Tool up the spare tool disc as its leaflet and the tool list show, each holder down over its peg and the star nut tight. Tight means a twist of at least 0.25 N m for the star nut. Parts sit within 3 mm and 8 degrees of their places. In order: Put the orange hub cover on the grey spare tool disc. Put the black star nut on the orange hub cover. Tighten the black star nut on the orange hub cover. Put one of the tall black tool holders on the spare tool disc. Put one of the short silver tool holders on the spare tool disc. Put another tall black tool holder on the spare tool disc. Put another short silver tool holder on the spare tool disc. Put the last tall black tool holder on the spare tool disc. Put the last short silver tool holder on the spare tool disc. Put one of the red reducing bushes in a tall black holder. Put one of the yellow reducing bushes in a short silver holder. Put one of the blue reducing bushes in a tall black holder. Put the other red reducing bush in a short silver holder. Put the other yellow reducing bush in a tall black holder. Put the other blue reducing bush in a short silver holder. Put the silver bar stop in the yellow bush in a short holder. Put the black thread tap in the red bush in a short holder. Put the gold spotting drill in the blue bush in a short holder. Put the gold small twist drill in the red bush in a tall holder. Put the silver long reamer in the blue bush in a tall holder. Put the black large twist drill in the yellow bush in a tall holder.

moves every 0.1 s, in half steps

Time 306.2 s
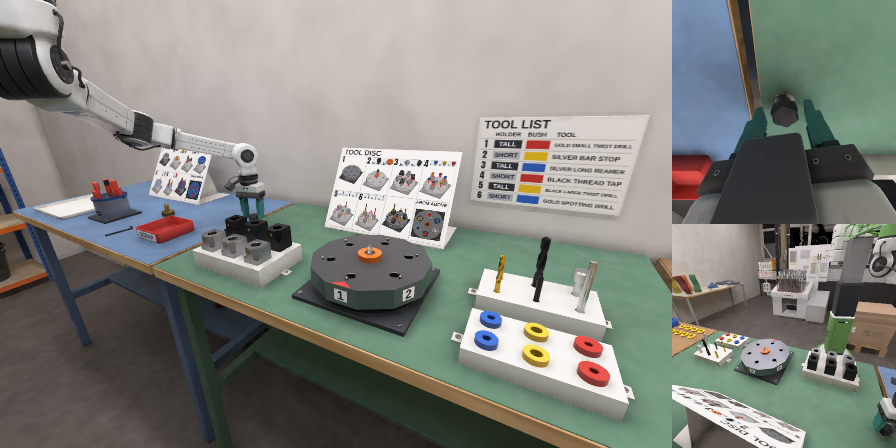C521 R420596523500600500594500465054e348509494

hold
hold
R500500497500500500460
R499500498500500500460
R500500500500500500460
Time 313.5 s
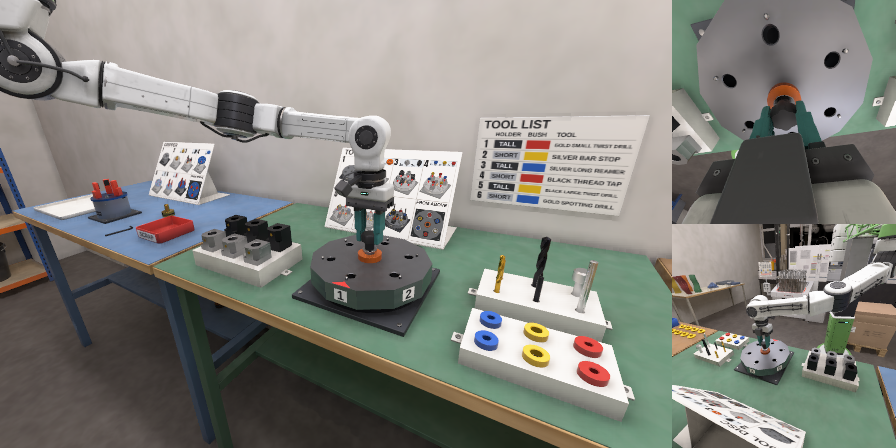C521 R517573413500600500579500438034e441501445

R500500500500610500500e501492502
R500500500500610500500
R500500500500612500500
R498500501500612500500e500494503
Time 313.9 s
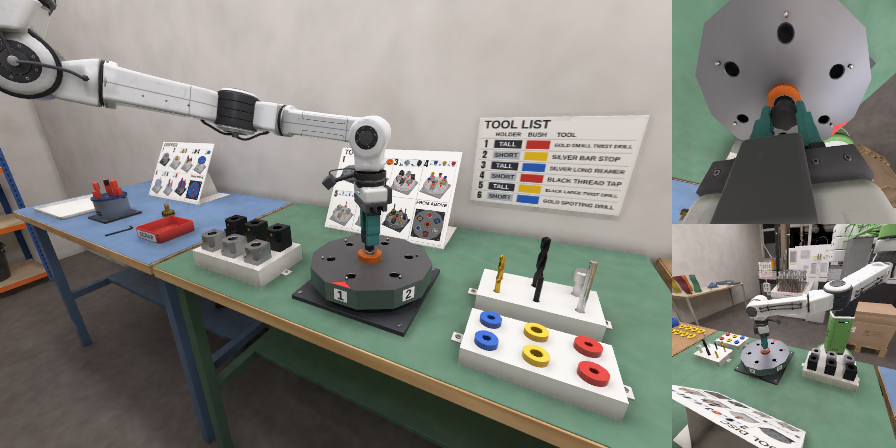C521 R517573413500600500507500400034e442500445

R498500501500610500500
R498500501500610500500
R498500501500612500500
R498500501500612500500e500494503
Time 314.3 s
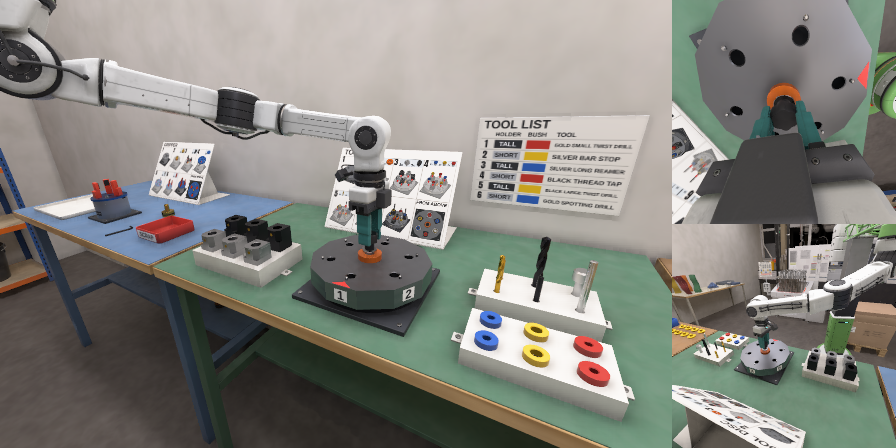C521 R517573413500600500431500428034e442500445

R498500501498610501500
R498500501498610501500
R498500501500612500500e501496502
R498500501500612500500
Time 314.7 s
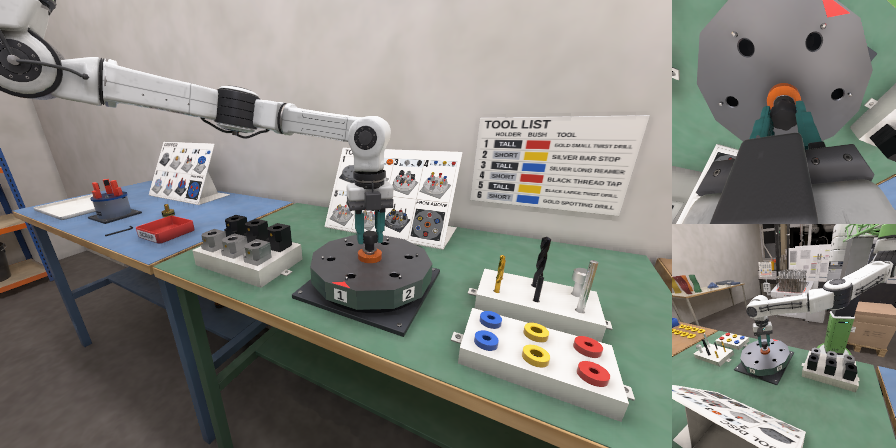C521 R516573413500600500400500502034e442499445

R498500501500610500500
R500500503500610500500e503496500
R500500503501612502500
R501500502500612500500
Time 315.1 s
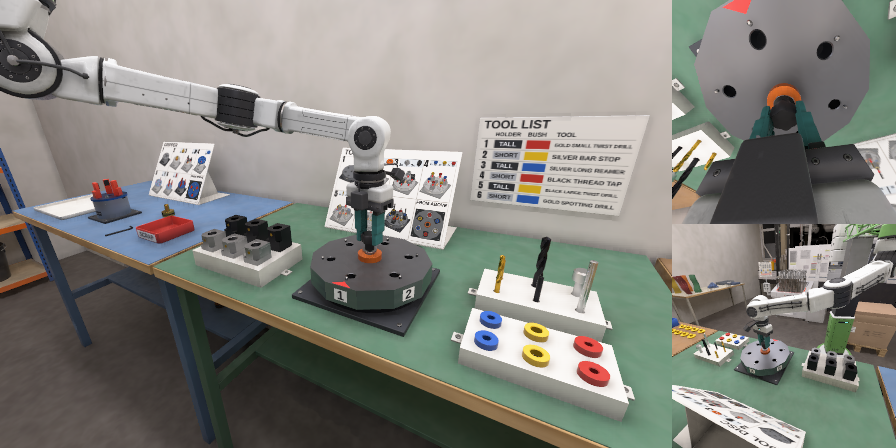C521 R516573413500600500435500576034e442498445

R501500502500608500500e502494499
R501500502500588500500
R501500502500564500500
R501500502500534500500
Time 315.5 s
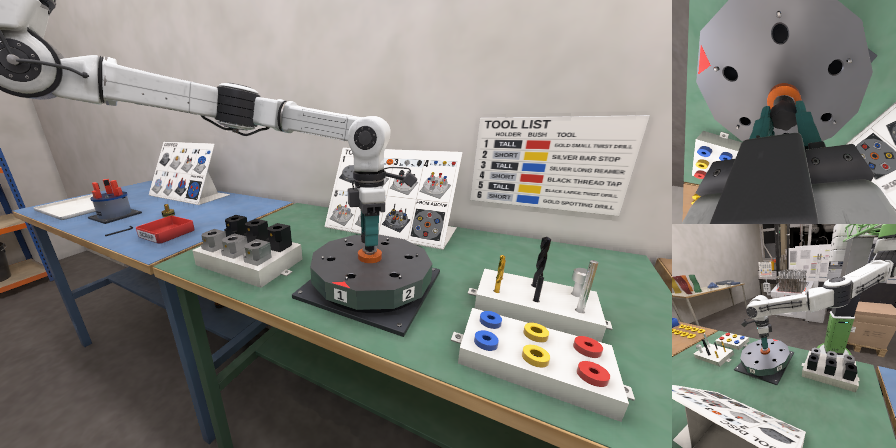C521 R516573413500600500495500600034e442498445

hold
hold
R500500500500500500516
hold
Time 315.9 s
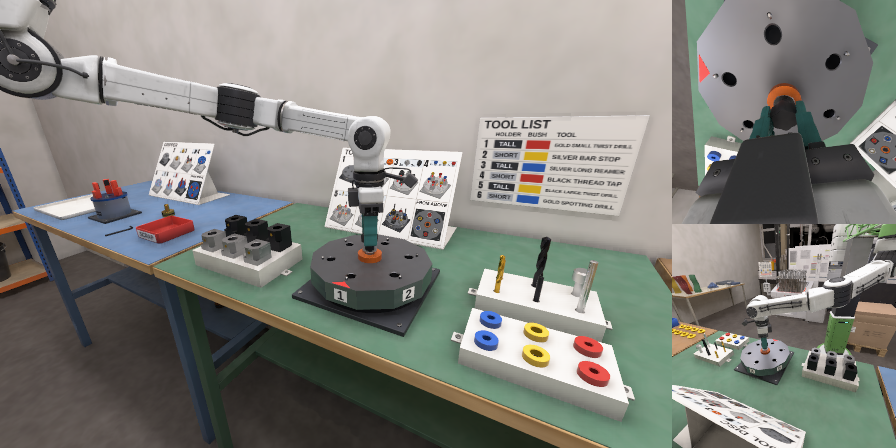C521 R516573413500600500500500600034e442498445

hold
hold
hold
R500498500
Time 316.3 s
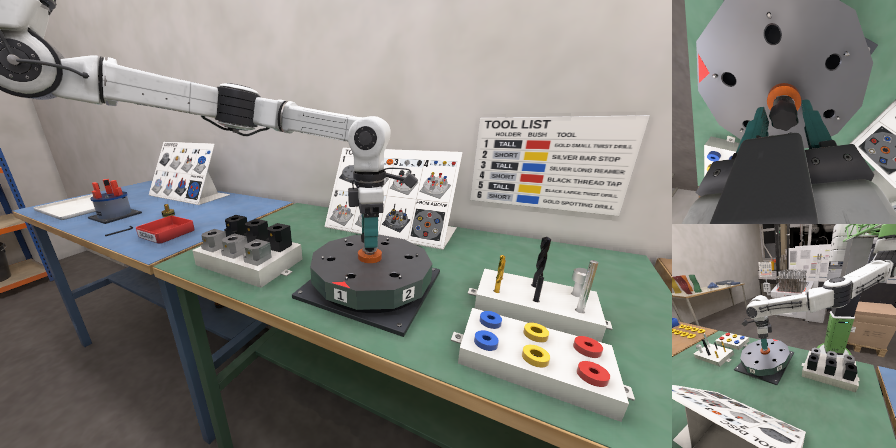C521 R516573413500600500500500600050e442498445

R500498500500494500500
R500498500500464500500
R500500500500430500500
R500500500500406500500e503496500
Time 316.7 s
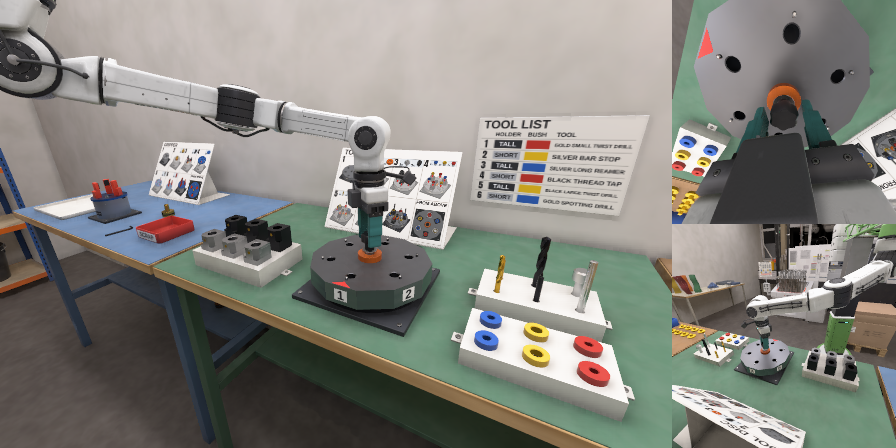C521 R516573413500600500465500594050e442498445

R500500500501394502500
R500498500501390502500
R499500498500390500500
R499500498502390499500
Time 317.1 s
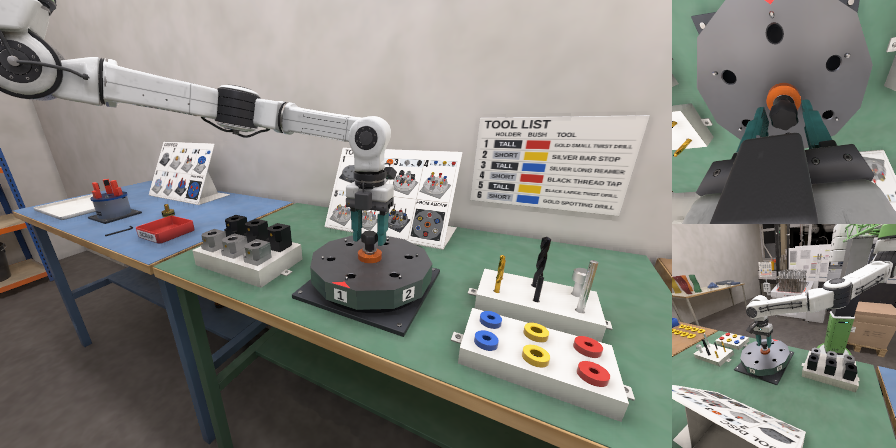C521 R516573413500600500407500538050e442499445

R500498500500388500500e500500500
R500500500500388500500
R500500500500390500500
R499500498500390500500e500502500
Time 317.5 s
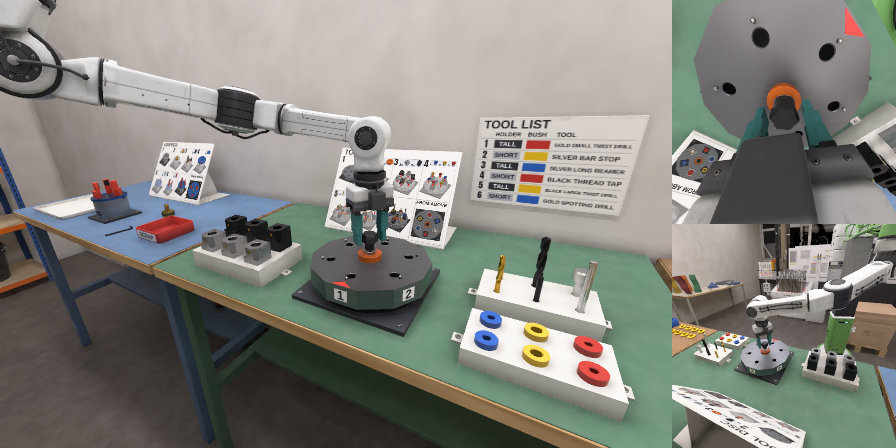C521 R516573413500600500410500457050e442499445

R500498500500388500500
R500498500500388500500
R497500500500390500500e501500502
R500500500500390500500
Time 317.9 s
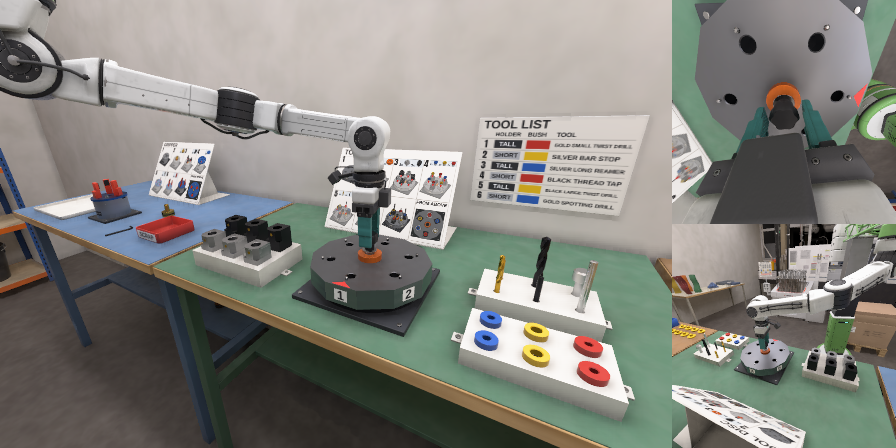C521 R516573413500600500462500408050e442500445

R500498500500388500500
R499500498498388501500
R500500500500390500500e502500499
R500500500500390500500
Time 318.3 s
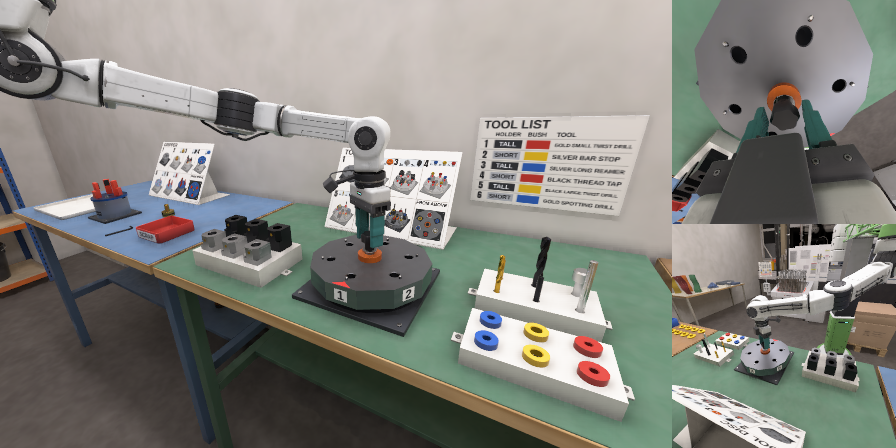C521 R516573413500600500552500415050e442501445

R500498500500390500500
R500498500500388500500
R500500500500388500500e500500500
R499500498500390500500
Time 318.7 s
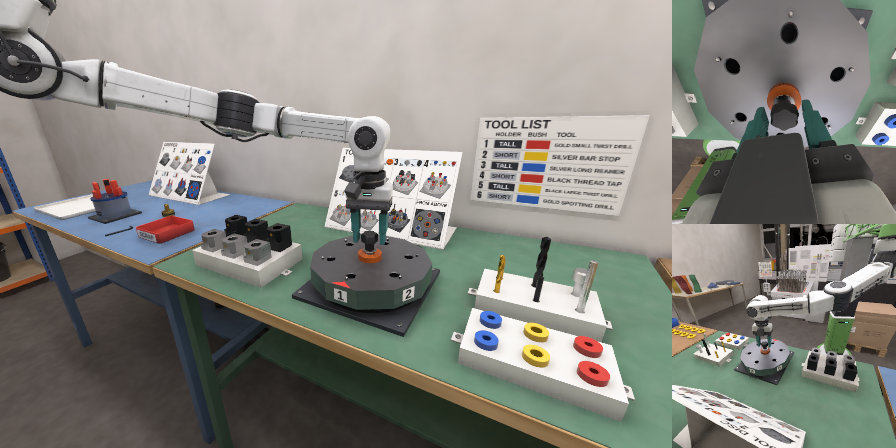C521 R517573413500600500598500481050e441501445

R500500500500392500500
R500500500500400500500
R500500500500414500500
R500498500500448500500
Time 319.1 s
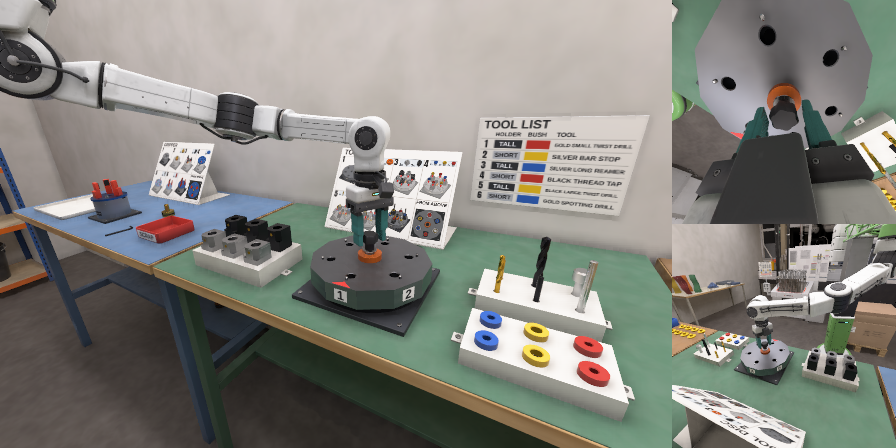C521 R517573413500600500588500548050e441503445

hold
R499500498500498500500
R499500498500500500460
R500500500500500500460
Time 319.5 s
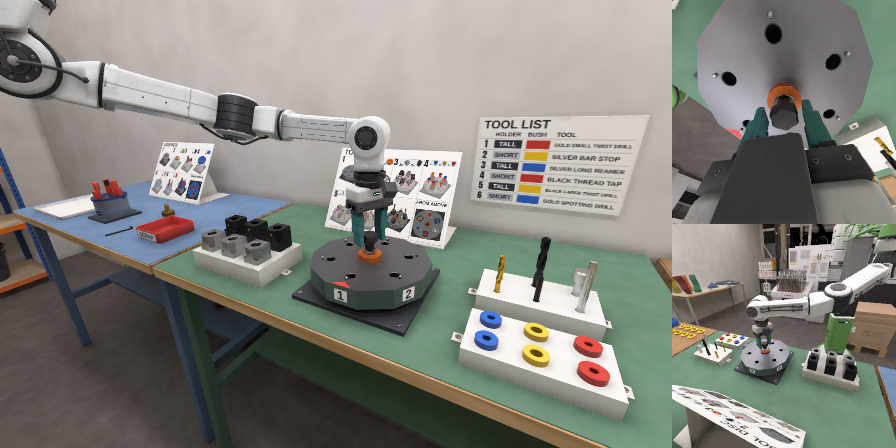C521 R516573413500600500586500551050e441503445

R500498500500500500460
hold
R500500500500500500460
R498500501500500500463
